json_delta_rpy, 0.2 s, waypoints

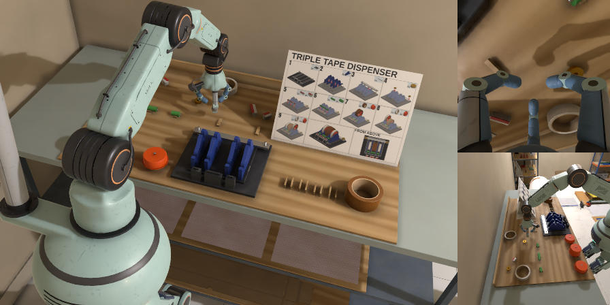R 599 -43 38, 0 0 -100, 89 45 0, 44, tips 0 -30 133, 26 15 133, -26 15 132. Base. Camera -612 -478 1035, 69 21 -69, 32 -95 3

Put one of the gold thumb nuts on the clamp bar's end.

{"arm": {"position": {"x": 4.8, "y": 10.1, "z": -1.0}, "thumb": {"thumb_x": 0.0, "thumb_y": -0.8, "thumb_z": 0.0}, "index": {"index_x": 0.2, "index_y": 0.2, "index_z": 0.1}, "middle": {"middle_x": -0.1, "middle_y": -0.1, "middle_z": 0.4}}, "base": {"forward": 0.0, "left": -0.1, "turn_left": 0.0}}
